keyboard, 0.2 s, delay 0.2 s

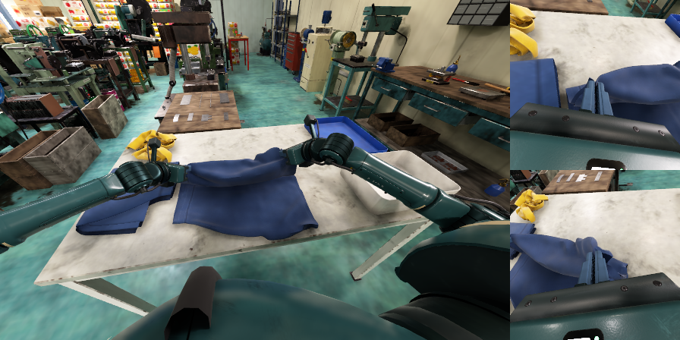R 101 352 479, -44 56 70, 84 0 54, 3. L -246 404 456, 20 57 80, 97 0 -24, 4. Base. Head -15 42. Camera 511, 0 67 74, 100 0 0

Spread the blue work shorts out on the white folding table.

R> d2 f17 s12 q2 j1 x1 L> d2 f11 s10 i1 e1 x4
